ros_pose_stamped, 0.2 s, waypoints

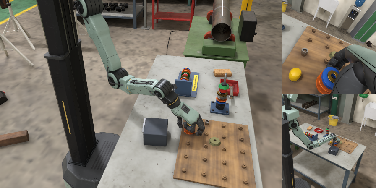R 662 -287 28, 6 12 -99, 96 -28 2, 72, tips 19 11 149, 31 101 150, 8 102 150, -13 49 80. Base. Camera 674 -1280 894, -21 80 -56, 97 24 -2
pose: {position: {x: 0.6615, y: -0.2871, z: 0.0284}, orientation: {x: -0.799, y: -0.597, z: -0.061, w: 0.031}}
gripper: {position: 0.0719}
thumb: {thumb_x: 0.0194, thumb_y: 0.0108, thumb_z: 0.1488}
index: {index_x: 0.0309, index_y: 0.1013, index_z: 0.1499}
middle: {middle_x: 0.0082, middle_y: 0.1022, middle_z: 0.1497}
ring: {ring_x: -0.0133, ring_y: 0.0485, ring_z: 0.0798}
base: {forward: 0.0000, left: 0.0000, turn_left: 0.000}

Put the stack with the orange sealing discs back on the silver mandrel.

pose: {position: {x: 0.6613, y: -0.2871, z: 0.0229}, orientation: {x: -0.799, y: -0.597, z: -0.061, w: 0.029}}
gripper: {position: 0.0714}
thumb: {thumb_x: 0.0194, thumb_y: 0.0104, thumb_z: 0.1488}
index: {index_x: 0.0309, index_y: 0.1015, index_z: 0.1499}
middle: {middle_x: 0.0082, middle_y: 0.1019, middle_z: 0.1497}
ring: {ring_x: -0.0128, ring_y: 0.0485, ring_z: 0.0795}
